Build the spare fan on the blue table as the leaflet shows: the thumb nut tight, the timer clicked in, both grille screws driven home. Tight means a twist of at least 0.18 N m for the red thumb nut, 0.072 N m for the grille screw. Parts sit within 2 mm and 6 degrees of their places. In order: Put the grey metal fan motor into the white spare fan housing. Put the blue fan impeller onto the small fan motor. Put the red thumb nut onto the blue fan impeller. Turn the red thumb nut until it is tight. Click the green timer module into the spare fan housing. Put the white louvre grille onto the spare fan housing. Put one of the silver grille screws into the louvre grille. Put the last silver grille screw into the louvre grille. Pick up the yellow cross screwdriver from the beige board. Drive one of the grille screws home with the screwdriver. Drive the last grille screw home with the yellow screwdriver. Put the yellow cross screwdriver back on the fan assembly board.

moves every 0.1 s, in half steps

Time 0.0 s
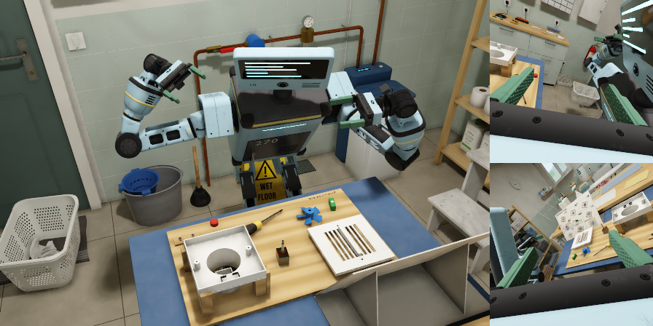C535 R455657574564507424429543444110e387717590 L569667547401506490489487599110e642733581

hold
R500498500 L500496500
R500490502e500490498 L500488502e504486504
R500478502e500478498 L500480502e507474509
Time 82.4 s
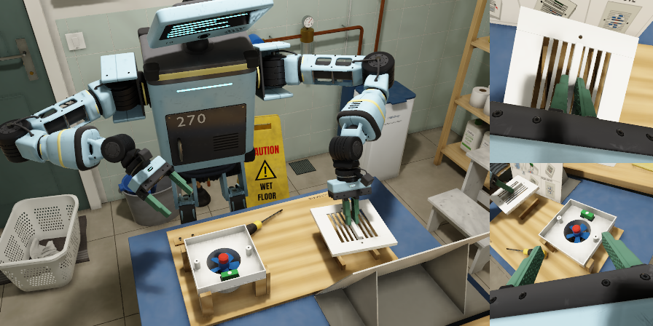C535 R457685467573557463456500410090e340657504 L572713473508590457401501483011e602639562

L495396497502534501500e505468531
L493398497502534501500e502472523
R500500500 L485404495499534502500e500474515
L467424491500534500500
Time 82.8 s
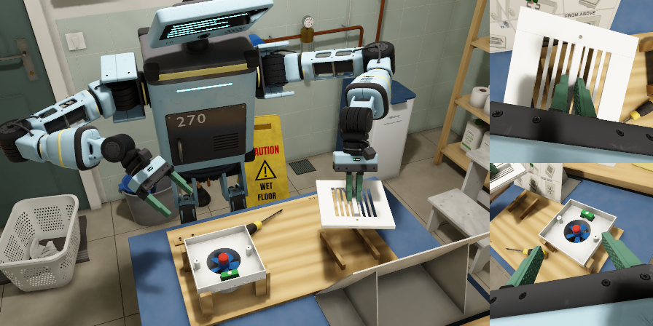C535 R457685467573557463455500410090e340657504 L570691473496590457400500509011e603633567

L448442484500534500500
L424470478500532500500
L410490471500532500500
L402504470500534500500e471488438
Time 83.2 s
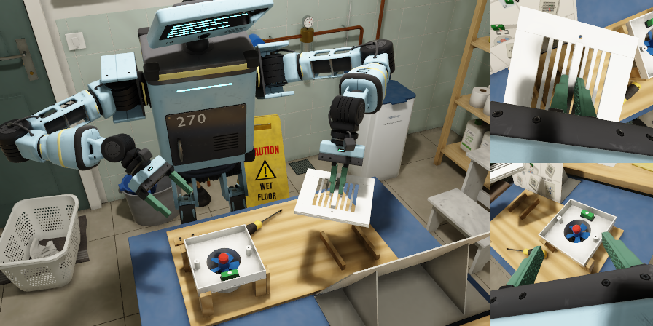C535 R457685467573557463455500410090e340657504 L555683469486590459406501533011e599629559

L399514471500534500500e466486436
L399520471499532502500
L401528471499532502500
L403532472500532500500
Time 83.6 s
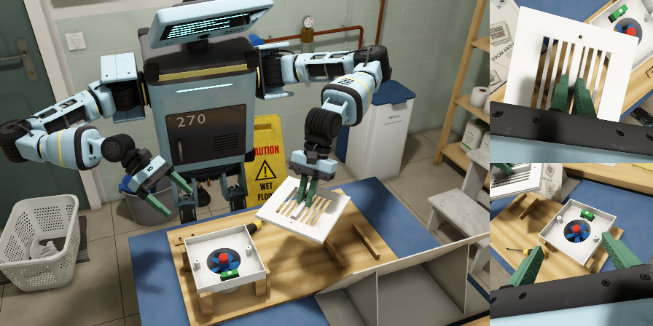C535 R457684467573557463455500410090e340657504 L532688462476590465417500556011e591628544

L403534472500532500500
L401532471499534502500
L403532472499534502500e442518435
L403532472500532500500
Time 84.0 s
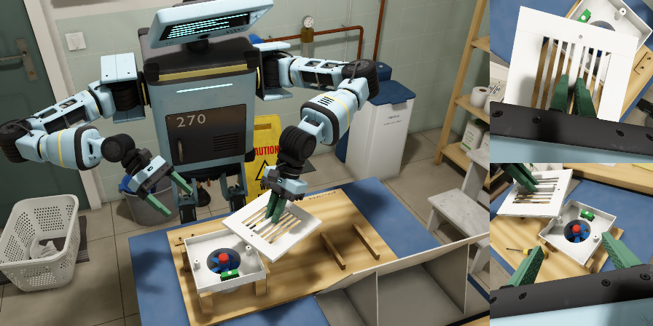C535 R457685467573557463455500410090e340657504 L511695456468590472434500575011e579632529

L402534474500532500500
L402534474500534500500
L406534474497534501500
L420540478497530501500
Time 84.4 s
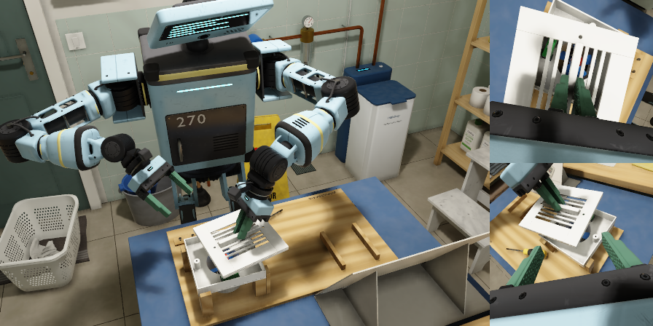C535 R457684467573557463455500410090e340657504 L489703450462590481456500590011e563640516

L437542484500526500500
L467526491500516500500
L490508498
hold
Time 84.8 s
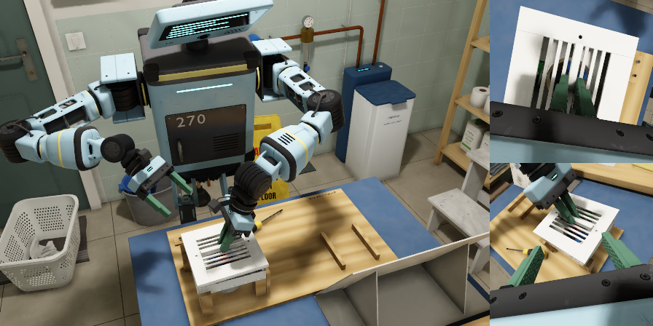C535 R457684467573557463455500410090e340657504 L480709448460590486467500594011e554646512

L502500501
hold
L495506496504504497500
L494512493507506494500
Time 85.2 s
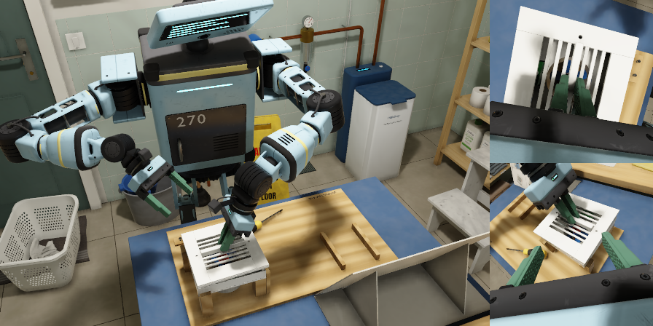C535 R457684467573557463455500410090e340657504 L480709448460591487468500595011e553646511

L495516496506504496500
L498514499
L503508504
L504502506
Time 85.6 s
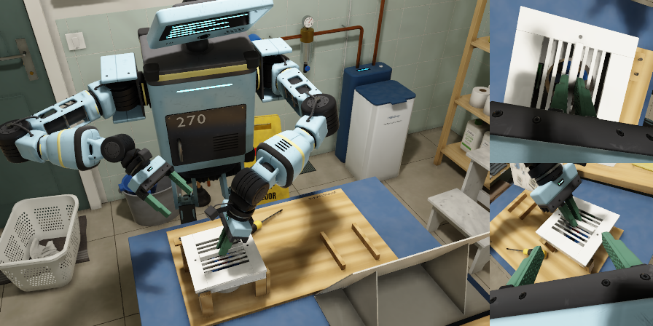C535 R457685467573557463455500410090e340657504 L480712447461592490470497595011e551648510

L504506506497500501500
L501510503495500502500
L500514500493500501500
L498514499496500500500
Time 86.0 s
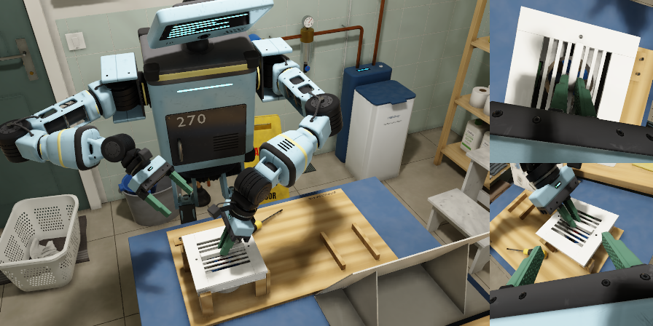C535 R457684467573557463456500410090e340657504 L480713448460591487470500595011e553649511

L498514499496500500500
hold
hold
hold
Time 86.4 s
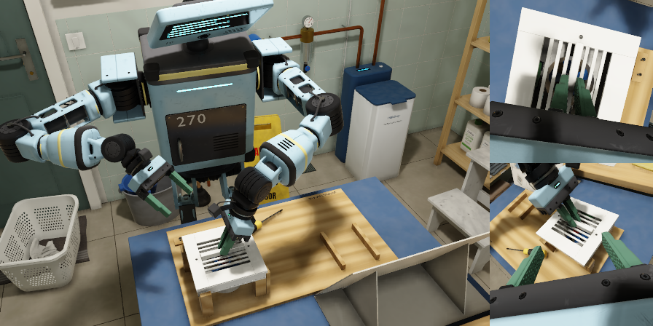C535 R457685467573557463455500410090e340657504 L480713448459590486469501595012e554649512

L498506499
L498496499
L498486499
L498478499
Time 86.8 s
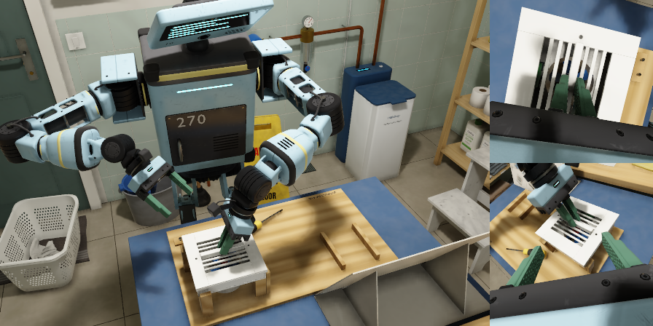C535 R457685467573557463455500410090e340657504 L480712448460590486470502595012e554648512

L500482500500500500500
hold
hold
hold
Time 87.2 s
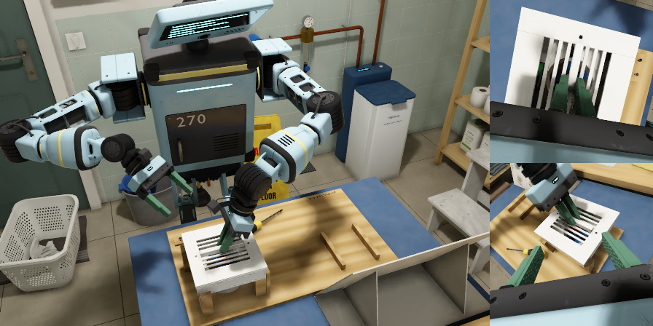C535 R457684467573557463455500410090e340657504 L480710448460590486470501595011e554647512

L497500496504500497500
L498502495505500494500
L498506495504500495500
L501510498
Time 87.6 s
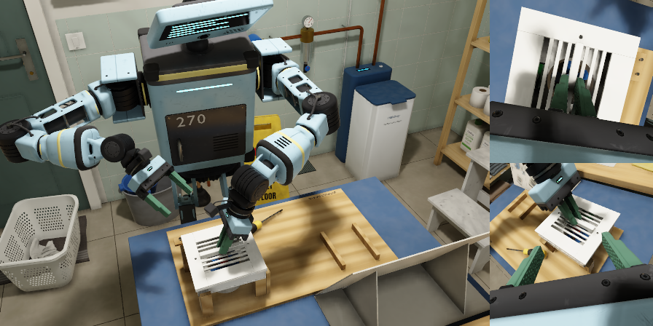C535 R456684467573557463455500410090e340657504 L480711447462592489470499595011e551647511

L502510505
L506504507
L502504505497500501500e507494503
L501508503495500502500
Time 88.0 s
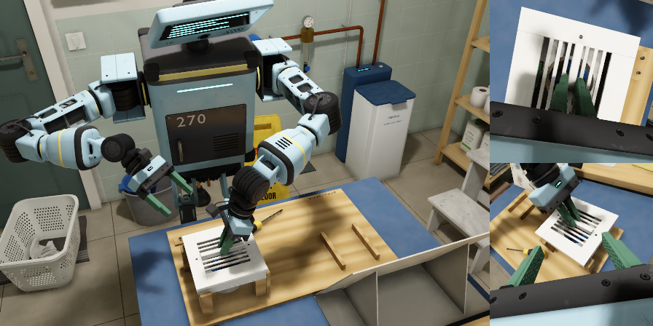C535 R457684467573557463455500410090e340657504 L480712448462591487470501595011e552647511

L500512500494500504500
L501514498495500502500
L501508498497500501500
hold
hold
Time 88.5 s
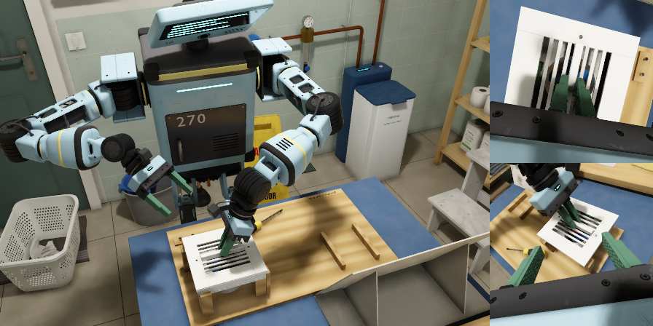C535 R457684467573557463455500410090e340657504 L480714448460590485470503595011e554648512

hold
L501504498500500500514
L501504498500500500513
hold
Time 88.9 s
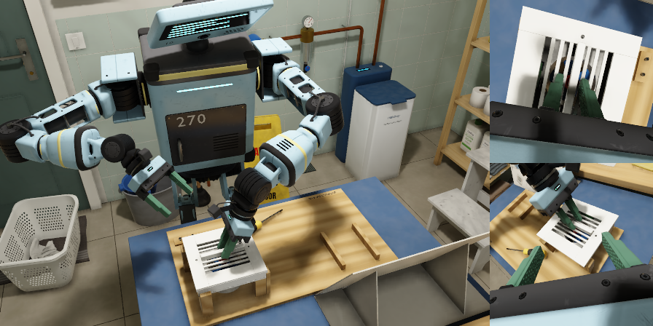C535 R457685467573557463455500410090e340657504 L480714448460590485470503595024e554648512

hold
R499502502500498500492 L499498502
R499516511502490505500 L505486503
R498536523506480511474 L516470508
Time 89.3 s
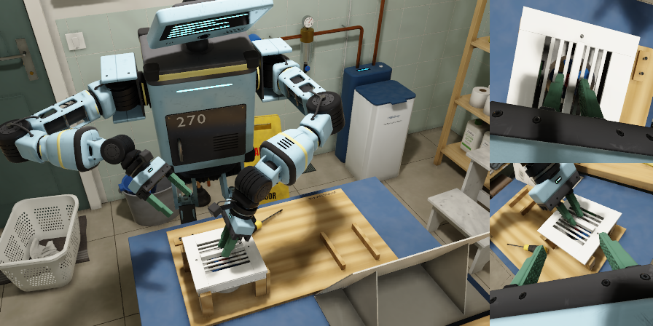C535 R456686468574559466458500409082e340657504 L481713448460590485470503595024e554647512

R497562540510466522500 L532460521500496500500
R494586555510454531477 L547460537500494500504
R494598561507446536500 L559468554500492500500
R492600560505444537477e535510468 L568482567502488501504
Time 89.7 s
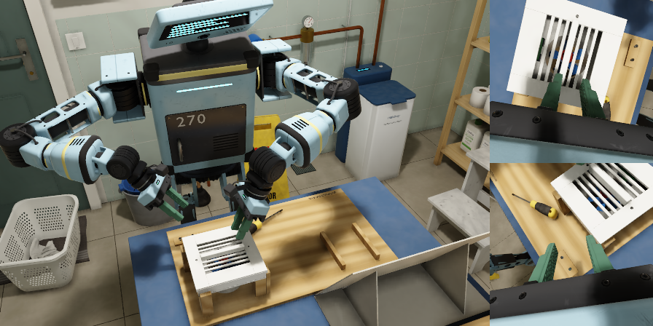C535 R455706480564577496494499400038e343659501 L492705458461590482465503593031e566641518

R491600553501444536500e543512465 L571488570502488501500
R489596543497446534489 L571488570502488501503
R490576531496458527500 L570488572504488500500
R493550519496474518500 L570490572504488500503e566482572
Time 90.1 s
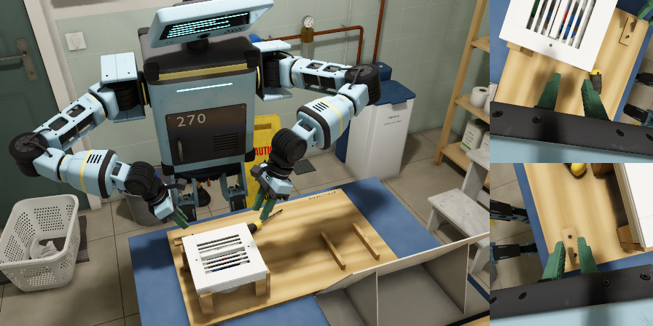C535 R453724488543589513529500404020e352662494 L508702473463591480456502590037e583637532

R496524509498488510500 L570486572503488499500
R498506504 L568488571502488501500
R500500500499500502500 L569488570502488501500
R500500500 L566490566503488499503
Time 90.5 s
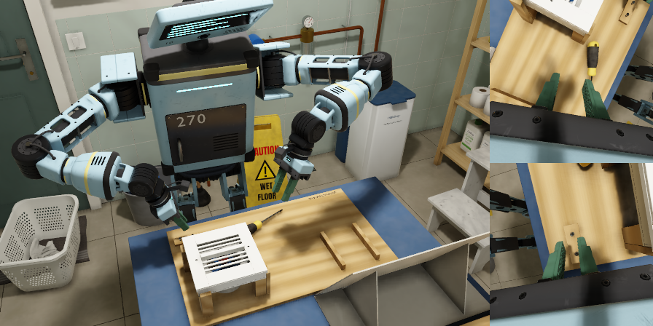C535 R452726489540591514532500405020e354663493 L523699489464590477448501585040e597635551

R500500500500500500500 L550492550503490499500
L531494532
L516498514502498501500
hold
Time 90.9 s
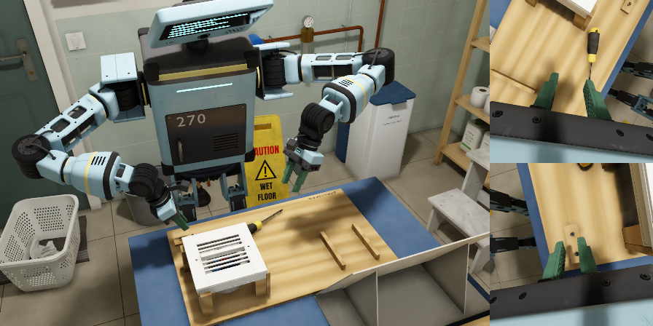C535 R452726489540591514532500405020e354663493 L529698495465591476444500583040e602637562

hold
hold
R510520502
R520542505
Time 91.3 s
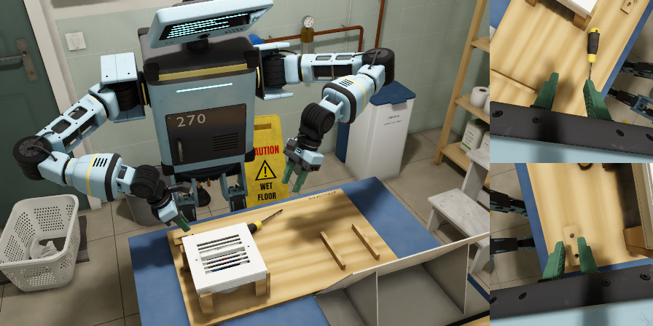C535 R454729489540591514532500405020e355664492 L529698495465591476444500583040e602637562

R525556507 L500500500
R523554508
R515534507
hold
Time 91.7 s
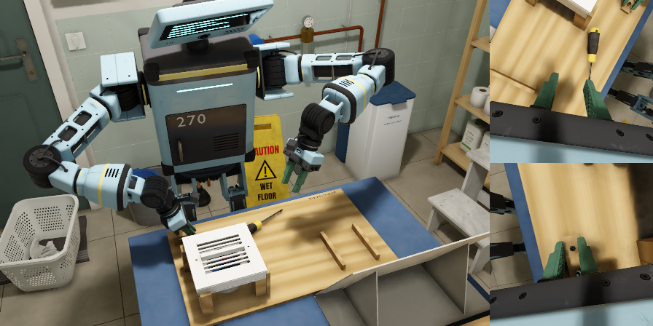C535 R458738491540591514532500405020e360670491 L529698494465591477444500583040e602637562

hold
hold
R500500500500500500497
hold
R500500500500500500497
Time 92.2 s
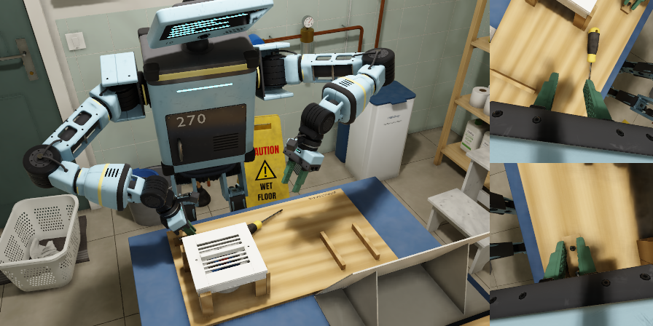C535 R458738491540591514532500405017e360670491 L529698495465591476444500583040e602637562

hold
R500500500500500500497
hold
R500500500500500500497
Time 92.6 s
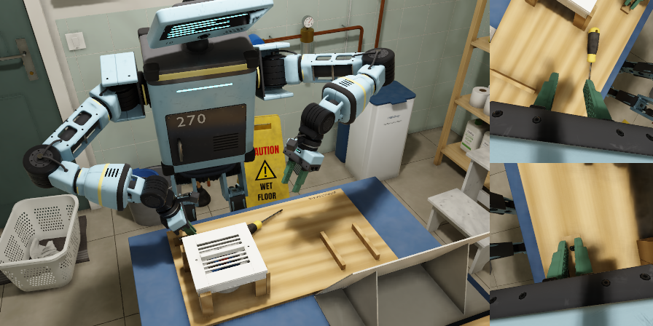C535 R458738491540591514532500405011e360670491 L529698495465591476444500583040e602637562

hold
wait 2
R500498500
R500492500
R500484500
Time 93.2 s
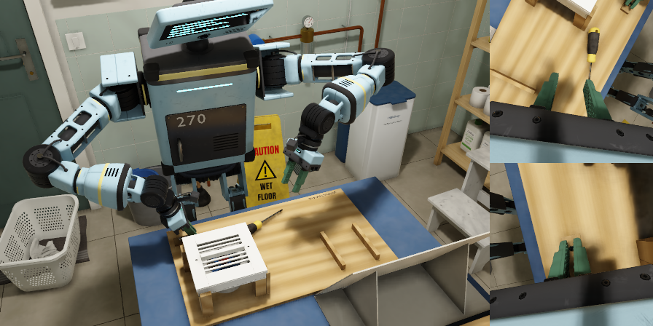C535 R458737491540591514532500405008e360670491 L529698495465591477444500583040e602637562

R500468500e498478495
R504450497
R514430489
R525418479
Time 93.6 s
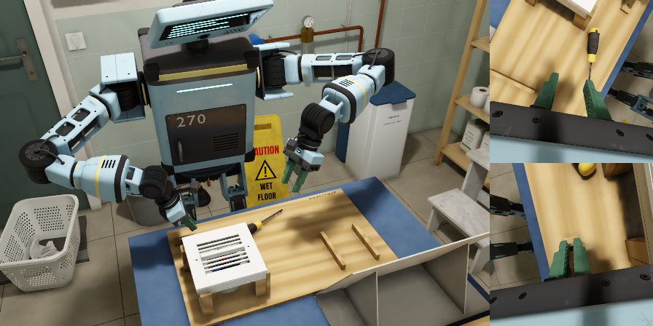C535 R459727490540591513532500405008e360664489 L529698495465591476444500583040e602637562

R541416468
R550424459
R557438454
R564450448501500498500e564474472
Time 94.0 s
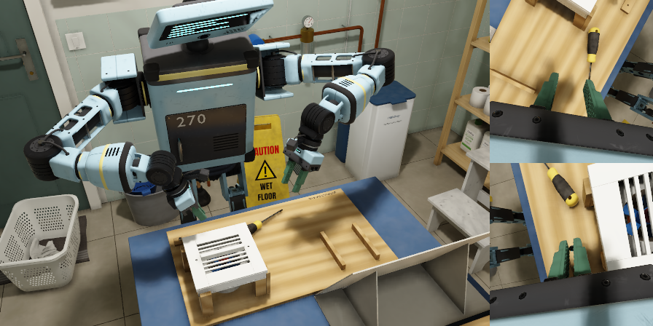C535 R469710482540591513532500405008e369658483 L529698495465591476444500583040e602637562

R570466444
R574478440
R578488437
R579492435
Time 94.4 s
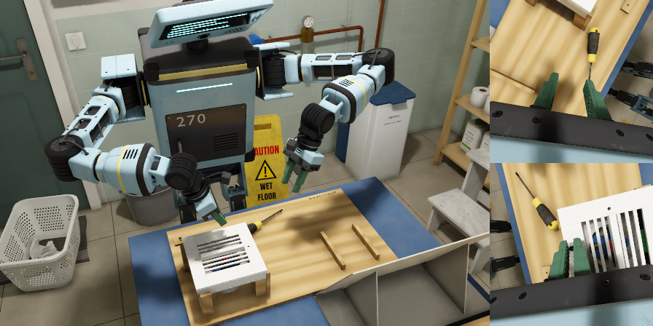C535 R485705469540591514532500405008e387655478 L529698495465591477444500583040e602637562

R576498436
R570506440
R546518462
R518528484
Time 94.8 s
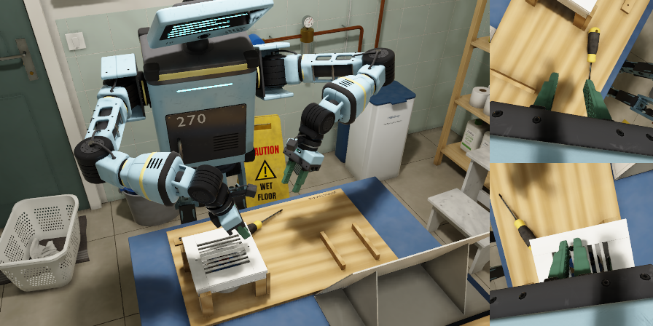C535 R500705457540591514533500405008e404657477 L529698494465591477444500583040e602637562

R501520494
R498508499
hold
hold
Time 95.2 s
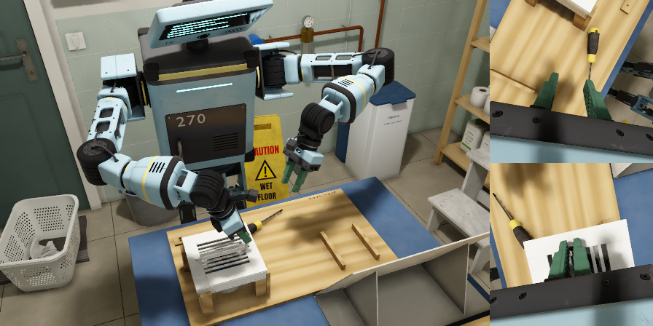C535 R500708457540591513532500405008e405658477 L529698495465591476444500583040e602637562

R506506501
R511512501
R509514500
R504512500
